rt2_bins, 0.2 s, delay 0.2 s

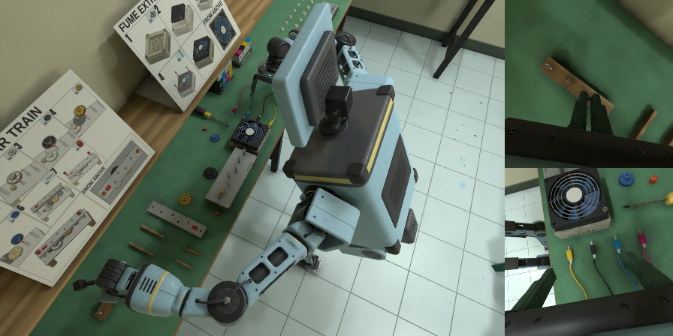R 451 -219 904, 1 50 -86, 100 0 1, 110. L 575 666 868, 34 16 -93, 42 -91 0, 8. Base. Camera 119 595 1892, 21 -43 -88, -90 -43 0

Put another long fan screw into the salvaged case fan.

0 128 128 128 128 128 128 0 118 114 140 128 128 128 255 128 128 128
